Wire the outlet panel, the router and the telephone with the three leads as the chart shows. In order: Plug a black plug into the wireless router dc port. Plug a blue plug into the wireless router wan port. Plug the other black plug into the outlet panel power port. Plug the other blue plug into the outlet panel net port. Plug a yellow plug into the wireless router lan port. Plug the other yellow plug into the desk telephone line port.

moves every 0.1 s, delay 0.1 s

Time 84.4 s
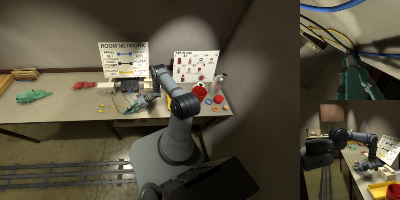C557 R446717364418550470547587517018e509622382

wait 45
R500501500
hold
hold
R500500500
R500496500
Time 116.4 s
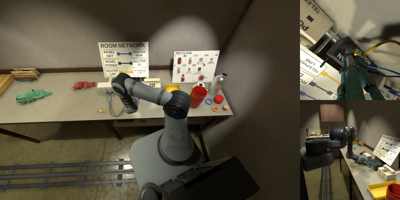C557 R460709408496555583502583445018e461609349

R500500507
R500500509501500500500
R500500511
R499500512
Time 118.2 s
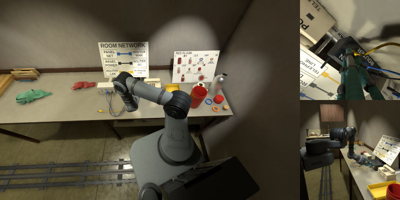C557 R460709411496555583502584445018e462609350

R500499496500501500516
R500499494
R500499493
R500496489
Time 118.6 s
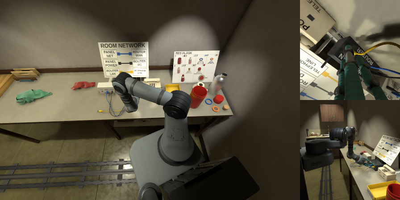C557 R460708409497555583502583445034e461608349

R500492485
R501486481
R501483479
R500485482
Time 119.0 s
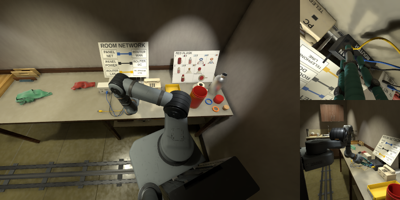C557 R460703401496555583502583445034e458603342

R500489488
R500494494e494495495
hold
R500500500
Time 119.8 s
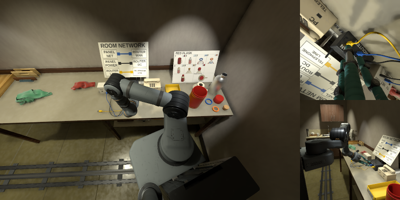C557 R460700397495555583503583445034e457600338

R485499493500489500500
R482499490500486500500
R479499489501484500500
R478499489501483500500
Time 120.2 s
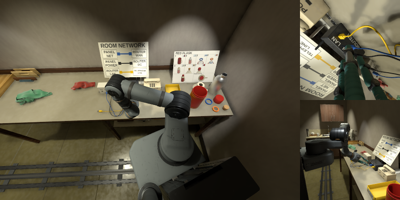C557 R452699393478554581514584447034e458601337

R478499489500482500500
R478500488500482500500
R478500488500483501500
R477500488500483501500
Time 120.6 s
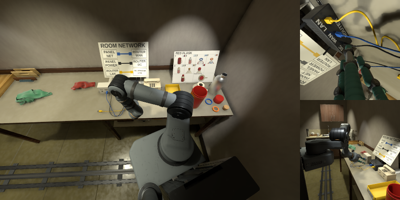C557 R443699388458554573527584453034e462601338

R478500488500482500500
R478500488500482500500
R479499488500482501500
R479499487500482501500
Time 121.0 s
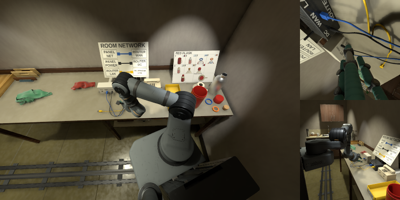C557 R433699382440554559538584462034e466602344

R479500488500482500500
R479500488500483500500
R478500488500482501500
R478501487500482501500
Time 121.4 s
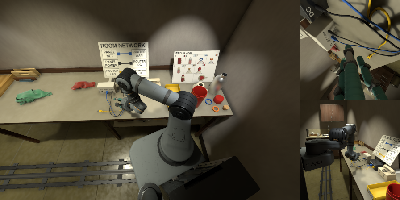C557 R423699376426553542546585474034e469602351

R479503487500482500500
R480506487500482500500
R480510488500482500500
R480512488499483500500
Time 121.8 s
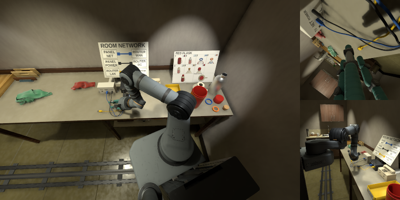C557 R414702370417552521551585488034e471604359

R482512489499484500500
R485511490500486500500
R489509493500490500500
R493506495500494500500
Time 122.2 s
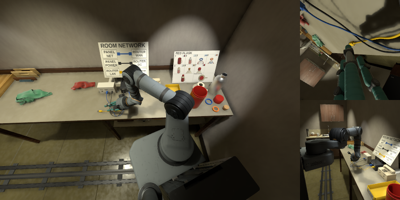C557 R407706366415552504552585498034e472609363

R497503498500497500500
hold
hold
hold
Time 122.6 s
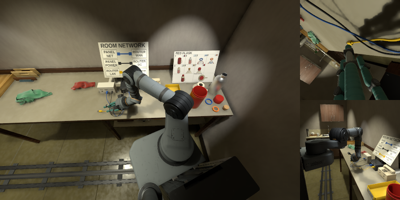C557 R407707365414552501552586499034e472610364

R480503499500500500503
R462506499500500500503
R462511499500500500503
R473515501500501499496
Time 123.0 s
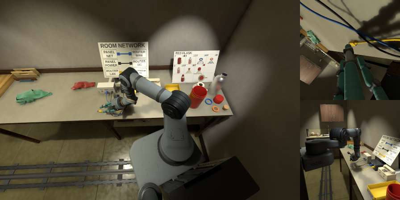C557 R395710365414552501552586499037e466613361

R485515501
R492513501
R496511500
R498508500500500500490
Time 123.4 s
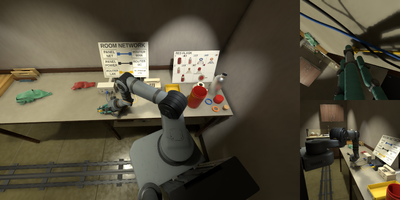C557 R390716365415552501552585499033e463619359

R499505500
R500503500500500500471
R500502500
R500502500
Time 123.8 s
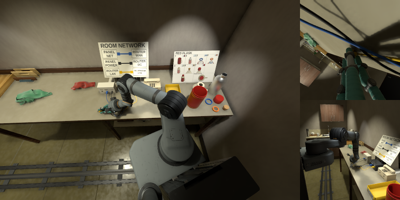C557 R390717365415552501552585499019e462621359

hold
R500502500
hold
R500501500
R500497500
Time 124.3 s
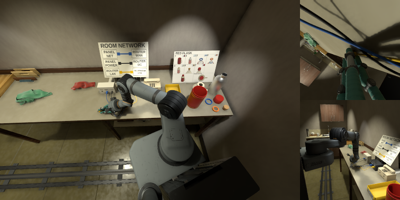C557 R390717365414552501552586499018e462621359

R500492500
R500485500
R500482500
R500486500
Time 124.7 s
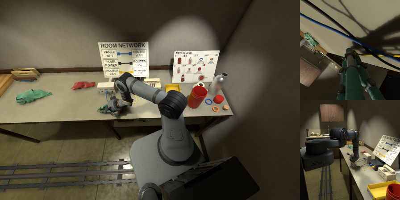C557 R390713365415552502552585499018e462615359

R500491500
hold
hold
hold
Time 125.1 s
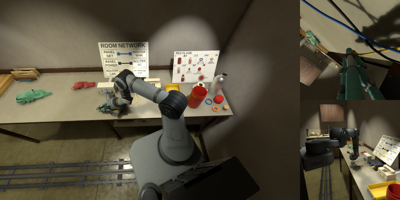C557 R390710365415552501552585499018e463613359

hold
hold
R500499500
hold
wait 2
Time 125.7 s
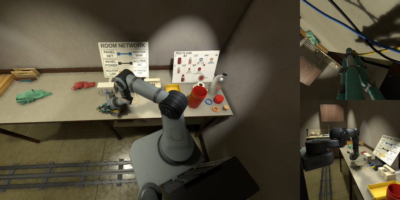C557 R390709365415552501552585499018e463612359

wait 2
R503496492500503500500
R508492483500507500500
R514490475500510500500
R521490472500512501500
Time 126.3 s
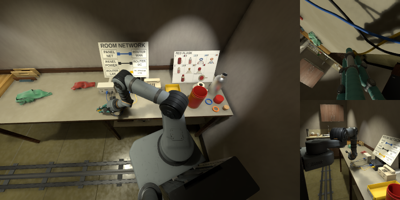C557 R394706359415552509552585494018e459608352

R533492474500515501500
R543494479500516500500
R549497485501516500500
R551500492501516500500
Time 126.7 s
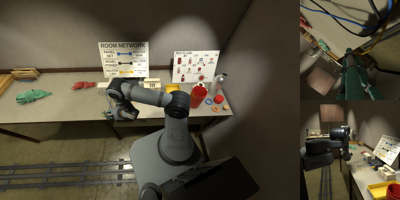C557 R411703350420553528550585482018e458607333

R552501499501515501500
R552501505500515501500
R553501511500516500500e514509477
R551501518500516500500e513510487
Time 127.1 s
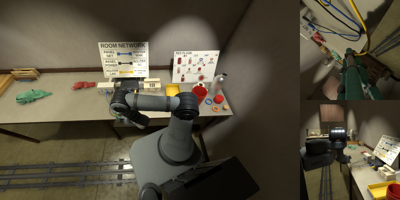C557 R434703352428552545544585472018e464610321

R546501527500517500500
R542502534500517500500
R537502541500516499500
R531500545500515500500
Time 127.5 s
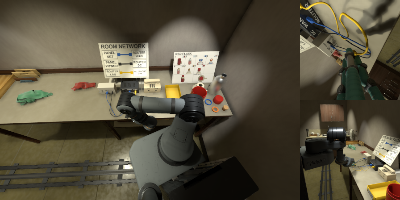C557 R452705366441552561536585462018e470614326

R527500547500516500500
R528500545500516500500e509497535
R533500542500515499500
R538499538501516500500
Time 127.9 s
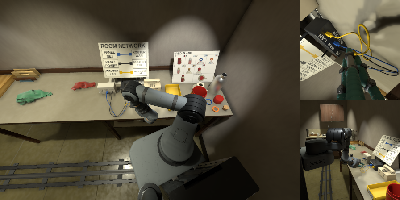C557 R465703386457553573526585454018e476610342

R544499530501516500500
R549501522500516500500
R551503515500515500500
R551505511500515500500e516509511
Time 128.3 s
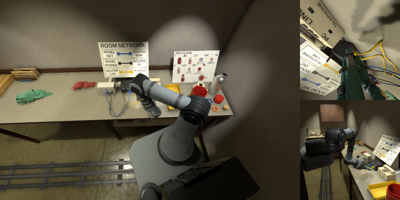C557 R486704397475552581515585450018e485611350

R548507509500514500500
R543509509500512499500
R534509510500510499500
R526508510500508500500
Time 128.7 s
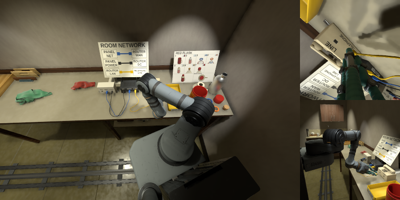C557 R504707401491552585506585448018e493615355

R516505509500505500500
R509503506500503500500
R504502503
hold
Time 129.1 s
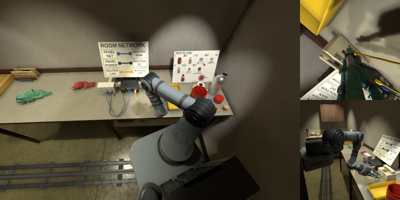C557 R509709404495552585502585448018e496616358

hold
hold
hold
hold
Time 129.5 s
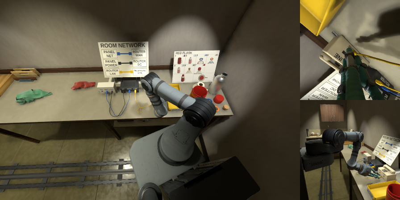C557 R509709404495552585503585448018e496616358

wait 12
R499498502
R499496505
R499497509501500499500
R500498511
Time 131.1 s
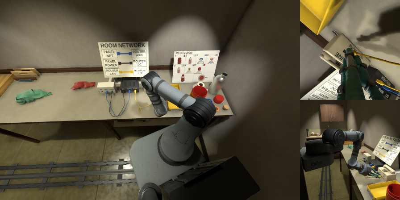C557 R509708406495552585503585448018e497615359

R500499510500500500500
R499500508
R499500506
R500500505
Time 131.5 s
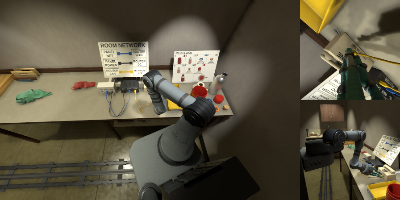C557 R508708410495552585503585448018e499614362

R500500506
R500500506
R500500507
R500500509
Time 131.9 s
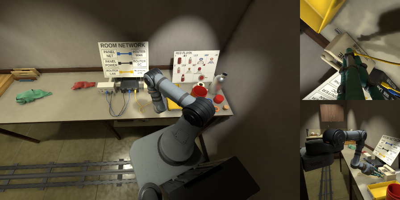C557 R509708412495552585503585448018e501613364

R499500511
R499500512
R499500512
hold
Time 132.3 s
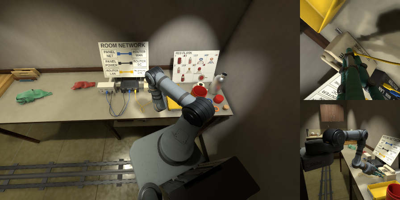C557 R509708414495553584503585447018e502612366

hold
R499499508
R499499503
R500499499
R500499498
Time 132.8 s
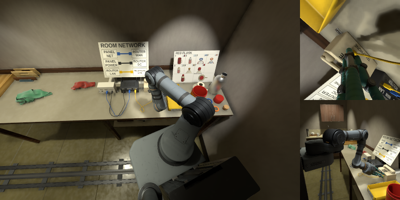C557 R509708413496553585503585447018e502613364

hold
R500499498
hold
hold
hold
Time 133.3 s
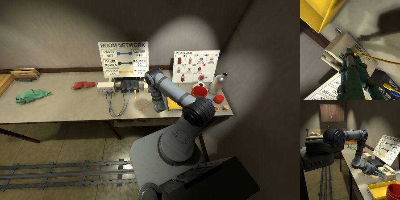C557 R509708413495552585503585448018e501613364

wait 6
R500499497500500500514
R500499496500500500516
R500499494
R500499493
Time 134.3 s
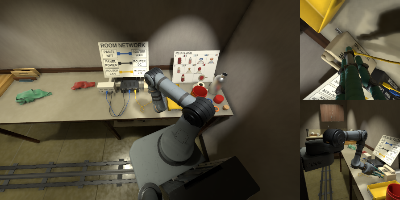C557 R509708412495552585503585448033e501613364

R500496489
R501492485e489497491
R501485480
R500479478501500500514
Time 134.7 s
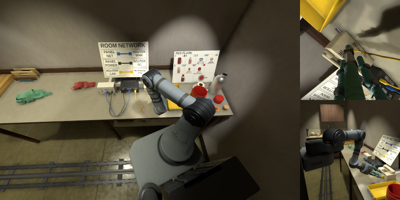C557 R509704405495552585503585448034e497611359

R501476480503500500500
R501473483506500500526
R501472488507500500500e498487471
R500473492507500500517e504484474
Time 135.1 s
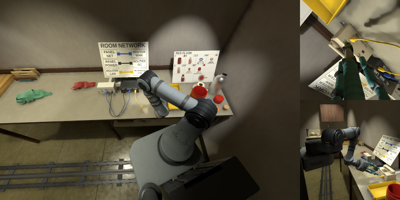C557 R509693398495546588503589454056e493605348

R501476495506501500500e507486478
R500481498505501500500e506490484
R499489499503500500500
R500494500502500500500
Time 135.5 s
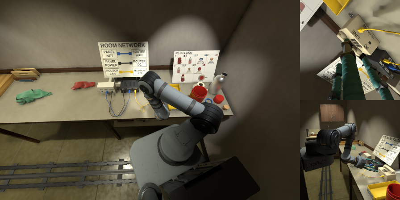C557 R509684396495540591503592460064e495599341

hold
hold
hold
hold
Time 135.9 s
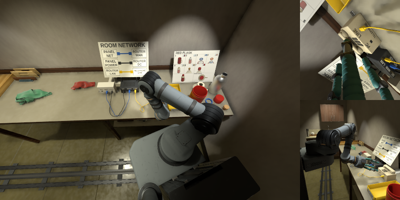C557 R509683396495539592502592461064e495599341

hold
hold
hold
hold
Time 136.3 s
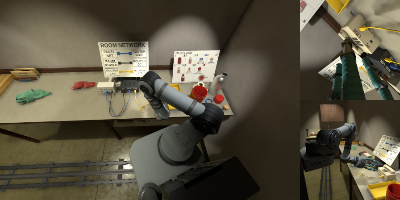C557 R509683396495539592502592461064e495599341

hold
hold
hold
hold
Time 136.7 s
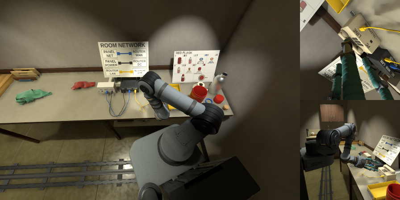C557 R509683396495539592502592461064e495599341

done
